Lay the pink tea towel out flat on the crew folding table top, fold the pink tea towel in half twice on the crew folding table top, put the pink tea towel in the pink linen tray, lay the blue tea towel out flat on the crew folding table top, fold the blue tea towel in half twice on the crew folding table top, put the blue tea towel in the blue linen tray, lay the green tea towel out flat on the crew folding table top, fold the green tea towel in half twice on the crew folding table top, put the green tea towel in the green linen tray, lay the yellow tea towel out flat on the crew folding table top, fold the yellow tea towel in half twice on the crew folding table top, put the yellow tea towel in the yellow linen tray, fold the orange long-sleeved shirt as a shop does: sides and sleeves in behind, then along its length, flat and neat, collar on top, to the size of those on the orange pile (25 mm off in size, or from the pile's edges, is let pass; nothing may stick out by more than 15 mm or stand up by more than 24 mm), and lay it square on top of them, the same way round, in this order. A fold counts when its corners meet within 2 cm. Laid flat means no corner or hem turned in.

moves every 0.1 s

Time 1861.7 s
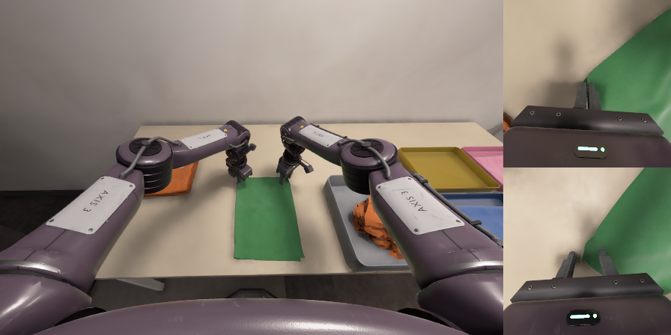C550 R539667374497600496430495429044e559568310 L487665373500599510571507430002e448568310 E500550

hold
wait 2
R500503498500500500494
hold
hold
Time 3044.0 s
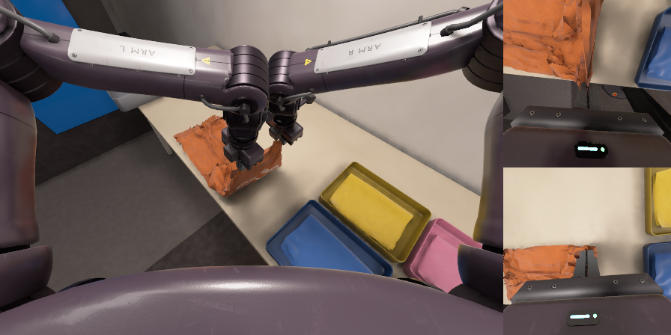C555 R529614360516594529564513424002e573514304 L493608328492599509564512424002e430519306 E500555

R512512486503500502500 L511512485503500502500e519494501
R511513486503500502500 L511513485503500502500e518504504
R510513487503500503500e521513499 L510514486503501502500e518510506
R510513487502500502500e523518499 L510513486503501502500
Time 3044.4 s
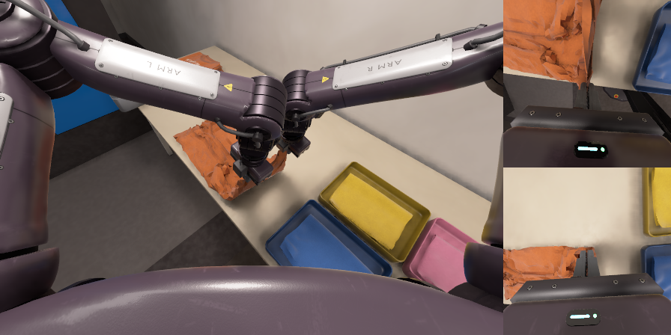C555 R533621355513593533563518425002e581517303 L498614323489598514563518425002e437519307 E500555

R511513486502500502500e521516498 L511513485503500503500
R511513486503500502500e521517497 L511513485503500503500
R510513487503500502500e521518496 L511513485503500502500
R509514487503500502500 L510514486502500502500
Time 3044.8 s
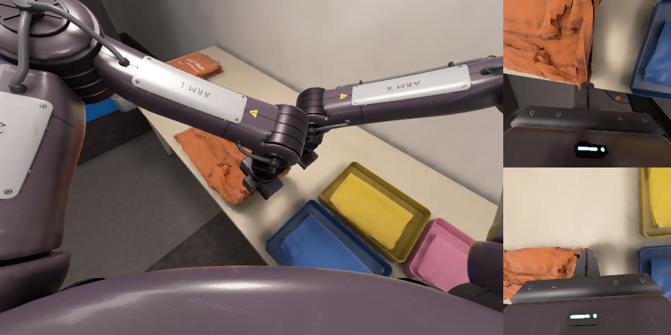C555 R538626349510593537563523425002e590524301 L502620317485597518562524425002e447521309 E500555

R508514488503500502500 L510515487502500502500
R508514488502500502500 L510515487502500501500
R508515488502500502500e515516496 L509516486502500501500
R508515487502500501500e517520495 L508516486502500502500
